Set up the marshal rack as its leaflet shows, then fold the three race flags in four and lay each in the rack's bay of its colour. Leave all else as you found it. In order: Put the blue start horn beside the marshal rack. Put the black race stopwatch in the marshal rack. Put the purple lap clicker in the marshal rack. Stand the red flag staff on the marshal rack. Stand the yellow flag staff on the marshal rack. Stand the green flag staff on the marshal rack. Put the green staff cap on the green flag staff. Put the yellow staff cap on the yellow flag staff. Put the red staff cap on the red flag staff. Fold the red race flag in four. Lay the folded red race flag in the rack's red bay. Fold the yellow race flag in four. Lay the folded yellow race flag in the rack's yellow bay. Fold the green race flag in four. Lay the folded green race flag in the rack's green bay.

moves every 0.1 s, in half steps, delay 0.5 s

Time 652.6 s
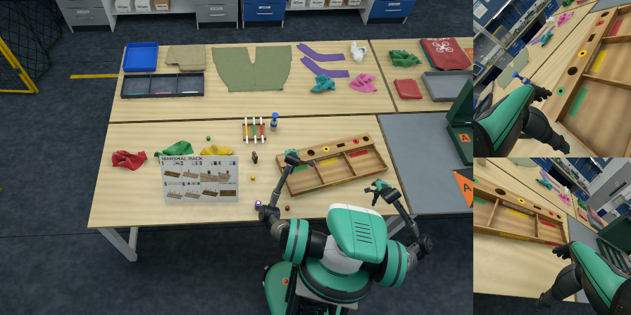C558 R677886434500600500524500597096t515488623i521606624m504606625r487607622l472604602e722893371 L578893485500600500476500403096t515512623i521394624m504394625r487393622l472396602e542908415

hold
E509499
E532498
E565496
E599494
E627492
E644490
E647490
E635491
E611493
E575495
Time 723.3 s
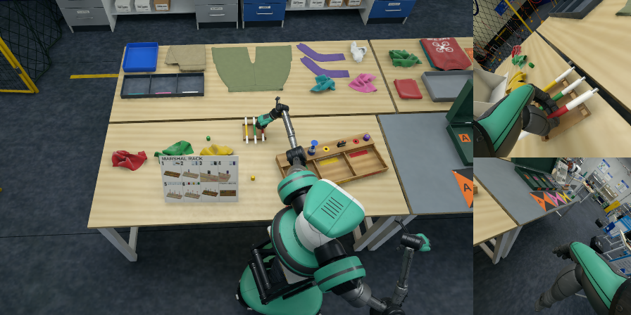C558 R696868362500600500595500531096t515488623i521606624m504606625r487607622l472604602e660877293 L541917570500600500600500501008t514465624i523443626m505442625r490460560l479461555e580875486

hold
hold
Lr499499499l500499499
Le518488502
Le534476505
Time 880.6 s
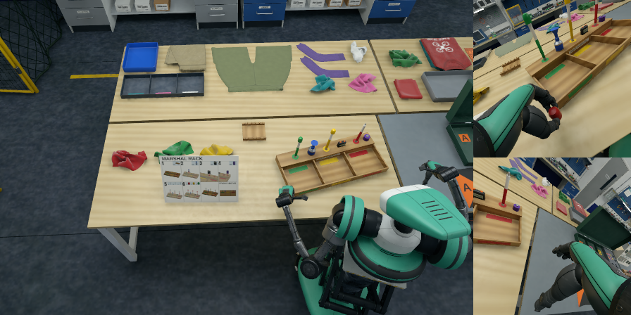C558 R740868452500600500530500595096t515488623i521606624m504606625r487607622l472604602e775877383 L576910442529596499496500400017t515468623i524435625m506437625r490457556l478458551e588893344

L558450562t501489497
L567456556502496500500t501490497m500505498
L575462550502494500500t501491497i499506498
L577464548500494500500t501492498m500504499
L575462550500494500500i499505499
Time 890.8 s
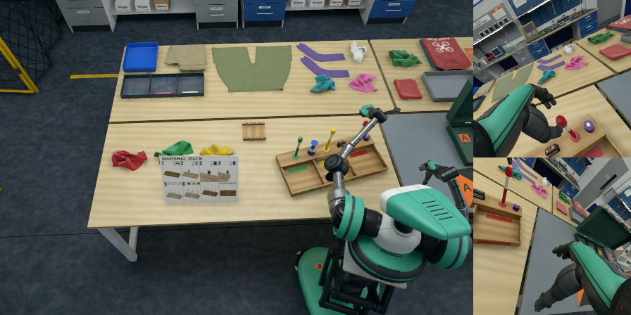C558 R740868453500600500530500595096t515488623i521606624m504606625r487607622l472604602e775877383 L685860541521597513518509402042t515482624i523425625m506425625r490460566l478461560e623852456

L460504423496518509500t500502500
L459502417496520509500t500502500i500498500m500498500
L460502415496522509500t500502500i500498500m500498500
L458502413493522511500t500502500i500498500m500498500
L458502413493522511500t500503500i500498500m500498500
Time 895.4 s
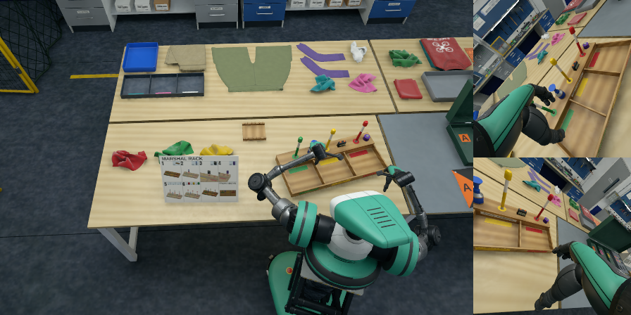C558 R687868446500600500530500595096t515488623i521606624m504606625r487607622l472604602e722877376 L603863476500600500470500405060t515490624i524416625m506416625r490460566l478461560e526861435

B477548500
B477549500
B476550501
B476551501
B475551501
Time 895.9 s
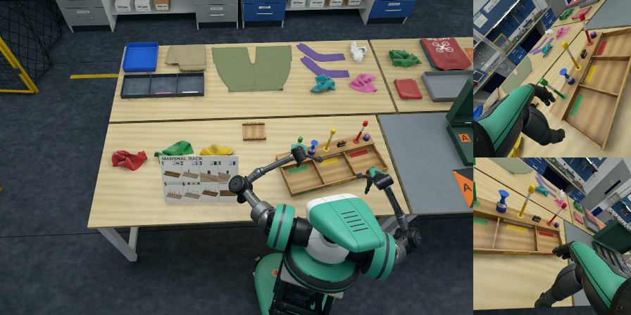C558 R663868442500600500529500596096t515488623i521606624m504606625r487607622l472604602e698877373 L578863473500600500470500404060t515490624i524416625m506416625r490460566l478461560e501861432

B476552501
B475553501
B475554500
B474554500
B474555501
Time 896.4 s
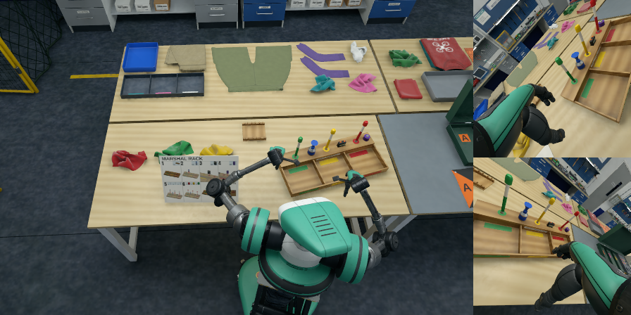C558 R635868439500600500529500596096t515488623i521606624m504606625r487607622l472604602e671877369 L551863469500600500471500404060t515490624i524416625m506416625r490460566l478461560e474861428

B474556501
B474556501
B473556500
B473556501
B473557501
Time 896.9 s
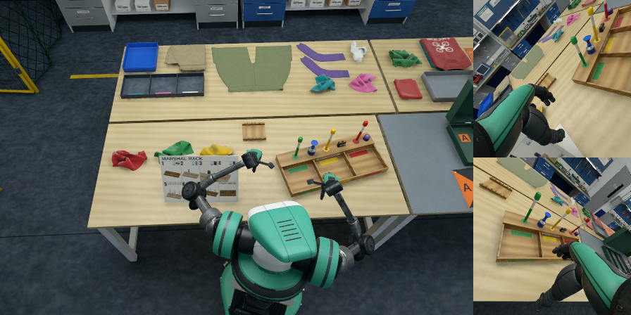C558 R605868435500600500529500596096t515488623i521606624m504606625r487607622l472604602e641877365 L521863465500600500471500404060t515490624i524416625m506416625r490460566l478461560e444861423

B473557501
B473557500
B473557500
B473557501
B473557501
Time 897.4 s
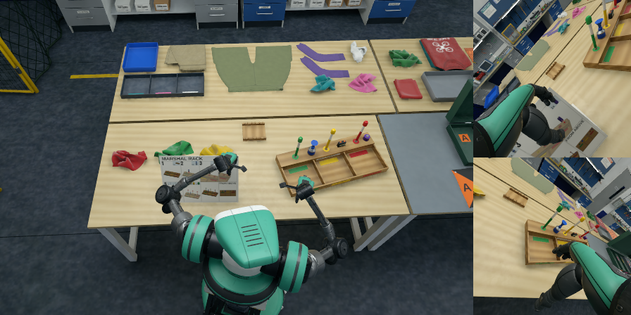C558 R574868430500600500529500596096t515488623i521606624m504606625r487607622l472604602e610877361 L490863460500600500471500404060t515490624i524416625m506416625r490460566l478461560e413861418

B473557501
B473557500
B474556501
B474555501
B474555501
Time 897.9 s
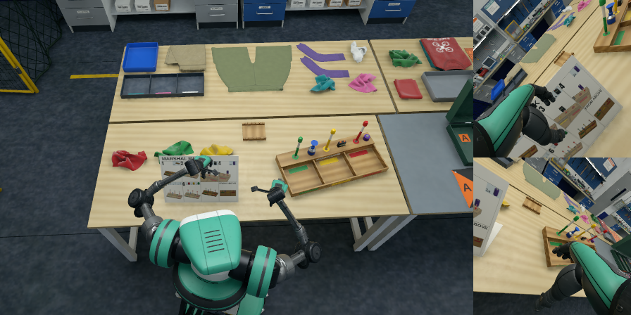C558 R542868425500600500529500596096t515488623i521606624m504606625r487607622l472604602e578877356 L458863455500600500471500404060t515490624i524416625m506416625r490460566l478461560e381861413

B474555500
B474554500
B474553501
B475553501
B476553501
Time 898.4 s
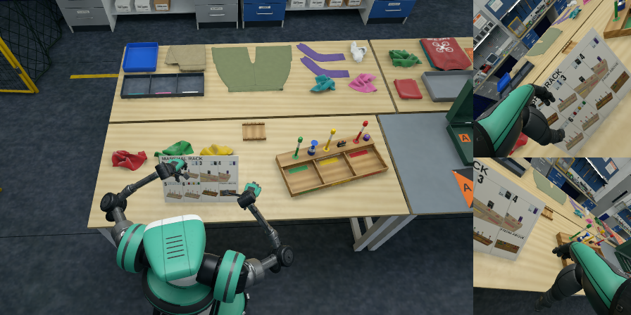C558 R510868421500600500528500596096t515488623i521606624m504606625r487607622l472604602e547877352 L426863451500600500472500404060t515490624i524416625m506416625r490460566l478461560e350861408

B476552500
B476550501
B477549501
B477548501
B477547500
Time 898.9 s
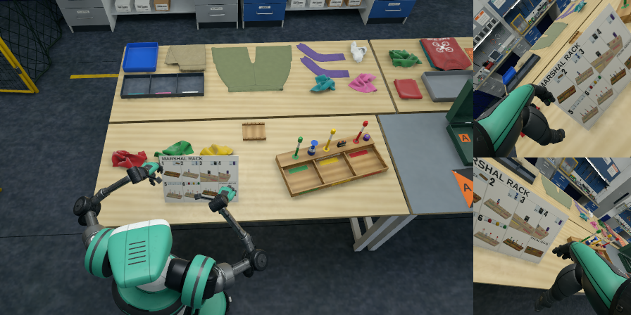C558 R480868416500600500528500596096t515488623i521606624m504606625r487607622l472604602e517877347 L396863446500600500472500404060t515490624i524416625m506416625r490460566l478461560e319861403

B478546500
B479545500
B479544501
B480543501
B481542501
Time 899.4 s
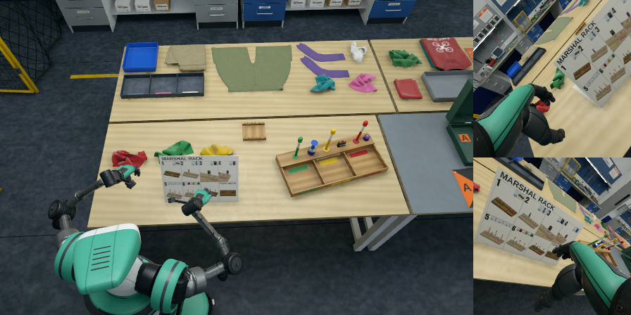C558 R452868412500600500528500596096t515488623i521606624m504606625r487607622l472604602e489877343 L368863441500600500472500404060t515490624i524416625m506416625r490460566l478461560e291861399

B481540500
B481538500
B483537500
B484536501
B484534501
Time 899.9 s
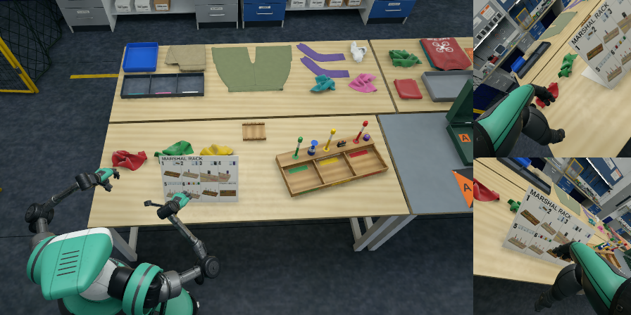C558 R427868408500600500528500596096t515488623i521606624m504606625r487607622l472604602e464877339 L342863437500600500472500404060t515490624i524416625m506416625r490460566l478461560e266861395

B484532500
B485530500
B486529500
B487527501
B488526500
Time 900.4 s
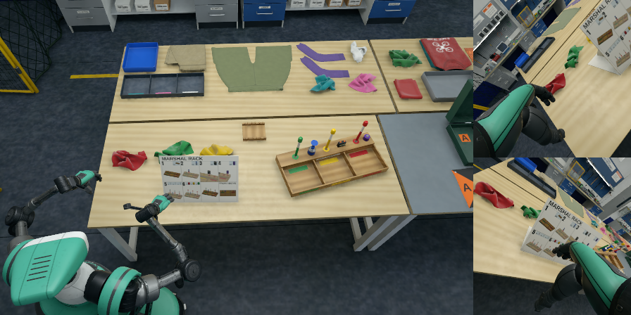C558 R406868405500600500528500596096t515488623i521606624m504606625r487607622l472604602e443877336 L321863434500600500472500404060t515490624i524416625m506416625r490460566l478461560e245861391

B489524500
B490522500
B491520501
B491518501
B492516500
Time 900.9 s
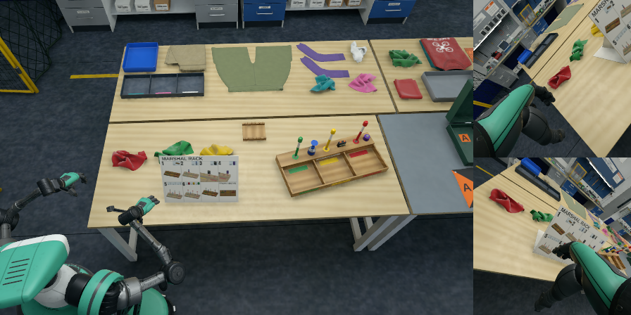C558 R389868402500600500528500596096t515488623i521606624m504606625r487607622l472604602e426877333 L304863431500600500472500404060t515490624i524416625m506416625r490460566l478461560e228861388

B493514500
B494513500
B495511500
B496509500
B497507500
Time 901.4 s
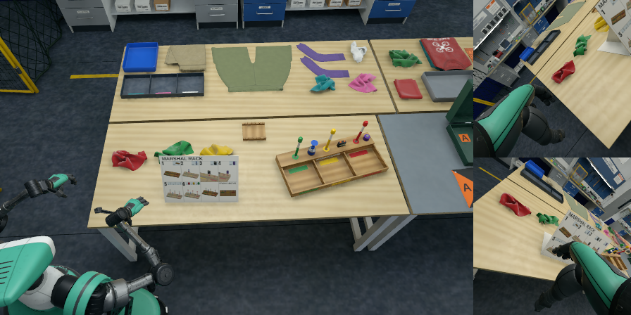C558 R377868401500600500527500596096t515488623i521606624m504606625r487607622l472604602e414877332 L292863429500600500473500404060t515490624i524416625m506416625r490460566l478461560e216861386

B498505500
B499503500
hold
hold
hold
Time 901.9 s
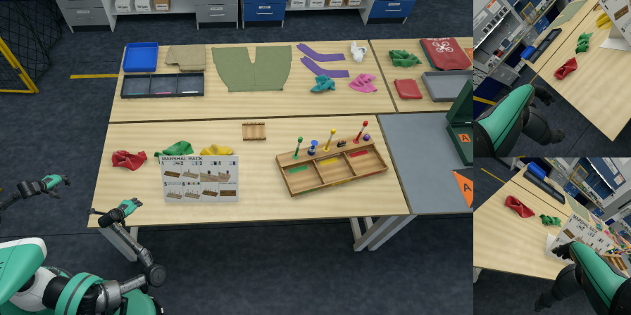C558 R370868399500600500527500596096t515488623i521606624m504606625r487607622l472604602e407877331 L285863428500600500473500404060t515490624i524416625m506416625r490460566l478461560e209861385

hold
B501504497
B502509493
B504515487
B505520483
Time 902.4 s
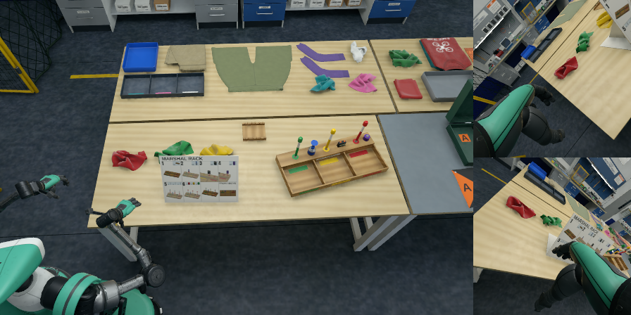C558 R369868399500600500527500596096t515488623i521606624m504606625r487607622l472604602e406877330 L284863428500600500473500404060t515490624i524416625m506416625r490460566l478461560e208861385

B506526478
B508532473
B510537468
B511542464
B512547460
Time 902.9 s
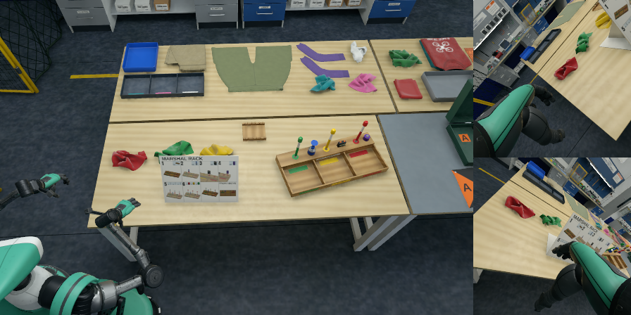C558 R368868399500600500530500595096t515488623i521606624m504606625r487607622l472604602e404877330 L284863430500600500470500405060t515490624i524416625m506416625r490460566l478461560e207861388

B514552456
B515556452
B517560449
B518563446
B519566443
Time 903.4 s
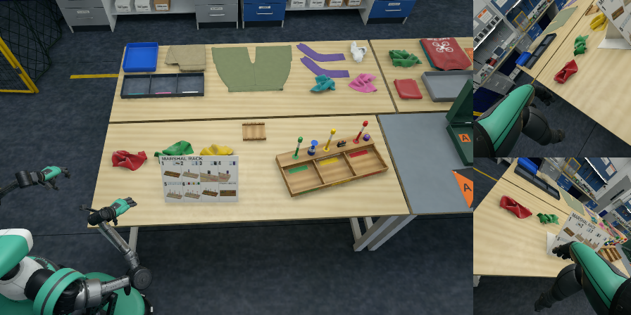C558 R362868401500600500540500592096t515488623i521606624m504606625r487607622l472604602e391877328 L281863441500600500460500408060t515490624i524416625m506416625r490460566l478461560e201861406

B519569441
B520572439
B521573437
B522575436
B522576435
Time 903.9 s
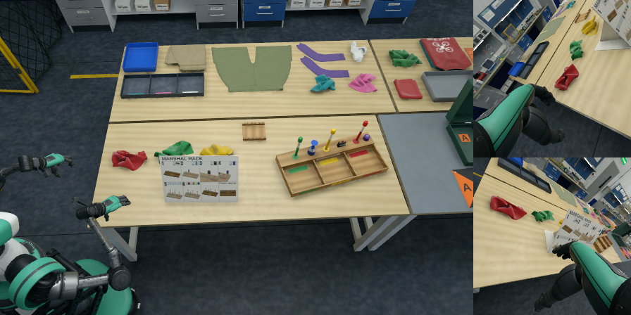C558 R352868406500600500555500583096t515488623i521606624m504606625r487607622l472604602e369877329 L280863459500600500445500417060t515490624i524416625m506416625r490460566l478461560e195861437

B522577435
B522576434
B522576435
B522575435
B522575437
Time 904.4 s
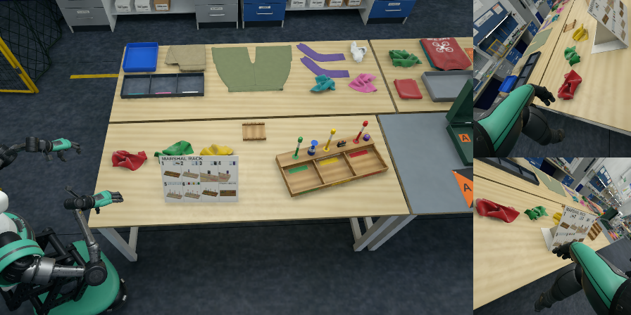C558 R342868413500600500572500569096t515488623i521606624m504606625r487607622l472604602e342877334 L283863481500600500428500431060t515490624i524416625m506416625r490460566l478461560e196861478

B521573438
B520571440
B519568441
B519565444
B517561447
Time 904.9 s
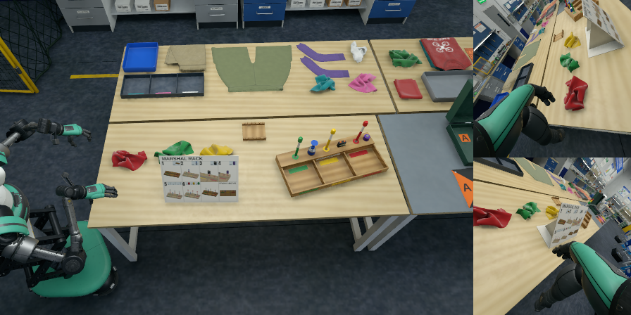C558 R333868423500600500586500551096t515488623i521606624m504606625r487607622l472604602e316877346 L292863502500600500414500449060t515490624i524416625m506416625r490460566l478461560e206861520

B516558451
B515554454
B514550458
B512545461
B510541466
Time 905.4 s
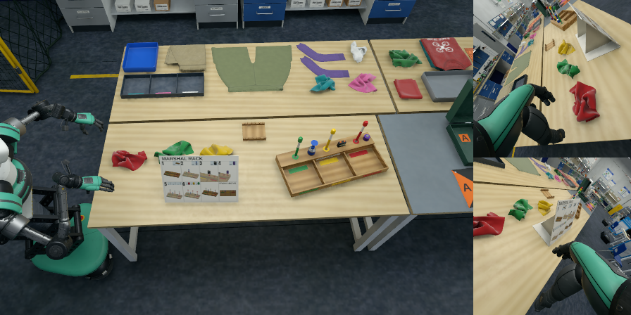C558 R328868434500600500595500532096t515488623i521606624m504606625r487607622l472604602e294877362 L303863520500600500405500468060t515490624i524416625m506416625r490460566l478461560e223861555

B509535470
B507530475
B506524479
B504518484
B503512489
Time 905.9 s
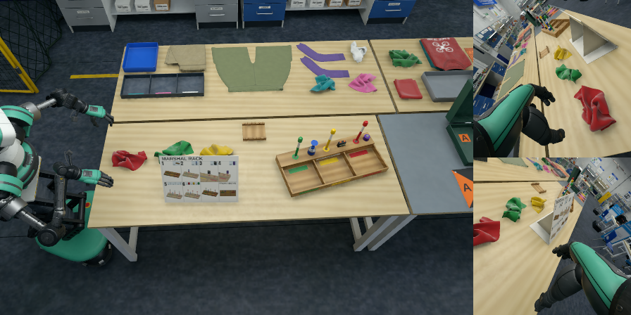C558 R326868442500600500598500517096t515488623i521606624m504606625r487607622l472604602e281877377 L314863531500600500401500483060t515490624i524416625m506416625r490460566l478461560e241861579

B502507495
hold
hold
hold
hold
